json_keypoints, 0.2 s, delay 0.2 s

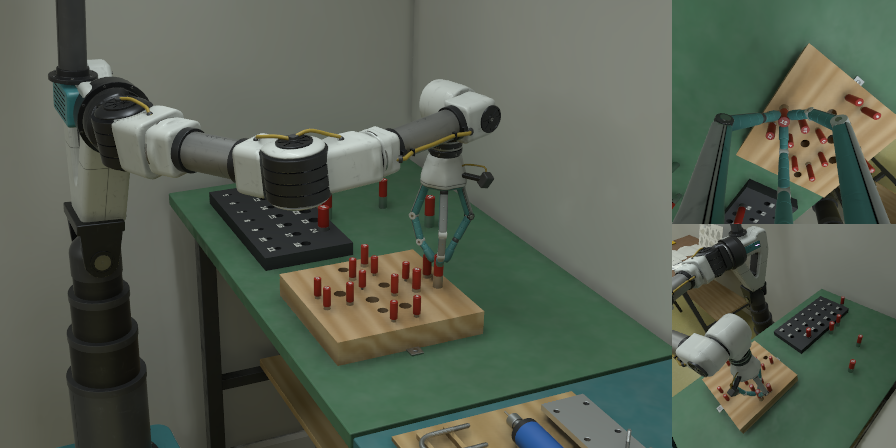R 545 -419 963, -1 0 -100, -100 -5 1, 12, tips 0 -12 198, 10 6 198, -12 7 199. Base. Camera -356 -1986 1819, 37 84 -40, 91 -41 0
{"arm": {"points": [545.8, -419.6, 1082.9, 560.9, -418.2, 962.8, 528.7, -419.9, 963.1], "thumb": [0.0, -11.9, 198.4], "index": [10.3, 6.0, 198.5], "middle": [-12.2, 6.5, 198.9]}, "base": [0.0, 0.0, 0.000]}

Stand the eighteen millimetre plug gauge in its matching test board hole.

{"arm": {"points": [546.3, -419.5, 1069.5, 555.5, -418.5, 949.4, 535.0, -419.5, 949.6], "thumb": [0.0, 1.5, 193.5], "index": [-9.3, -3.2, 189.7], "middle": [7.8, -4.6, 190.6]}, "base": [0.0, 0.1, 0.000]}
